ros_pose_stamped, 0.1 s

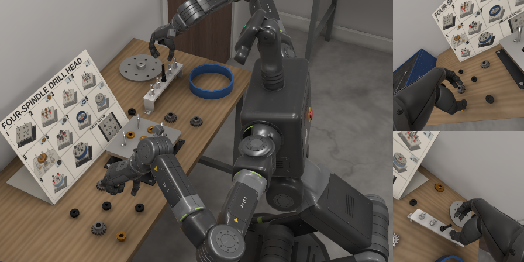R 463 -256 168, 0 0 -100, 97 -23 0, 35, tips 15 21 124, 23 72 125, 6 72 125, -10 40 66, -21 39 59. L 409 341 135, 0 0 -100, -100 -3 0, 38, tips 15 -20 125, 24 -74 126, 6 -74 126, -10 -40 66, -21 -39 59. Camera -45 1357 1391, 17 -71 -68, -97 -23 0
right_pose: {position: {x: 0.4629, y: -0.2560, z: 0.1678}, orientation: {x: 0.783, y: 0.622, z: 0.001, w: 0.000}}
right_gripper: {position: 0.0353}
right_thumb: {thumb_x: 0.0146, thumb_y: 0.0214, thumb_z: 0.1245}
right_index: {index_x: 0.0233, index_y: 0.0718, index_z: 0.1250}
right_middle: {middle_x: 0.0062, middle_y: 0.0716, middle_z: 0.1252}
right_ring: {ring_x: -0.0101, ring_y: 0.0403, ring_z: 0.0660}
right_little: {little_x: -0.0210, little_y: 0.0393, little_z: 0.0593}
left_pose: {position: {x: 0.4091, y: 0.3406, z: 0.1354}, orientation: {x: 0.719, y: -0.695, z: 0.000, w: 0.002}}
left_gripper: {position: 0.0385}
left_thumb: {thumb_x: 0.0147, thumb_y: -0.0204, thumb_z: 0.1246}
left_index: {index_x: 0.0239, index_y: -0.0738, index_z: 0.1259}
left_middle: {middle_x: 0.0062, middle_y: -0.0739, middle_z: 0.1257}
left_ring: {ring_x: -0.0097, ring_y: -0.0398, ring_z: 0.0660}
left_little: {little_x: -0.0213, little_y: -0.0390, little_z: 0.0594}

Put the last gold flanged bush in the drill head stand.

right_pose: {position: {x: 0.4630, y: -0.2561, z: 0.1677}, orientation: {x: 0.783, y: 0.622, z: 0.001, w: 0.000}}
right_gripper: {position: 0.0349}
right_thumb: {thumb_x: 0.0149, thumb_y: 0.0216, thumb_z: 0.1245}
right_index: {index_x: 0.0233, index_y: 0.0719, index_z: 0.1250}
right_middle: {middle_x: 0.0066, middle_y: 0.0715, middle_z: 0.1252}
right_ring: {ring_x: -0.0101, ring_y: 0.0403, ring_z: 0.0658}
right_little: {little_x: -0.0208, little_y: 0.0393, little_z: 0.0593}
left_pose: {position: {x: 0.4082, y: 0.3726, z: 0.1254}, orientation: {x: 0.766, y: -0.643, z: -0.001, w: -0.002}}
left_gripper: {position: 0.0406}
left_thumb: {thumb_x: 0.0147, thumb_y: -0.0189, thumb_z: 0.1246}
left_index: {index_x: 0.0240, index_y: -0.0740, index_z: 0.1259}
left_middle: {middle_x: 0.0061, middle_y: -0.0741, middle_z: 0.1256}
left_ring: {ring_x: -0.0097, ring_y: -0.0400, ring_z: 0.0656}
left_little: {little_x: -0.0212, little_y: -0.0390, little_z: 0.0594}
